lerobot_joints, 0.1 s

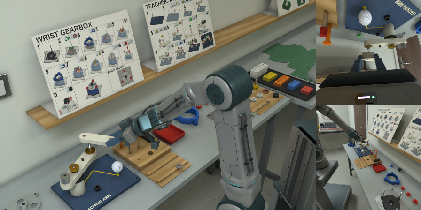R joints 49 8 -14 129 -78 -28 -124, 380 -404 190, 70 -40 -59, 50 87 0, 37. Torso joints 430. Base. Camera 473 632 989, -21 -82 -54, -97 25 0
{"j1.pos": 49.4, "j2.pos": 7.7, "j3.pos": -14.1, "j4.pos": 129.5, "j5.pos": -77.6, "j6.pos": -28.5, "j7.pos": -123.9, "grip.pos": 33, "t1.pos": 429.5, "forward.pos": 0.0, "left.pos": 0.0, "turn_left.pos": 0.0}

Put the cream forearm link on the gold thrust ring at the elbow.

{"j1.pos": 49.5, "j2.pos": 6.9, "j3.pos": -14.6, "j4.pos": 131.8, "j5.pos": -73.9, "j6.pos": -28.6, "j7.pos": -127.5, "grip.pos": 25, "t1.pos": 429.5, "forward.pos": 0.0, "left.pos": 0.0, "turn_left.pos": 0.0}
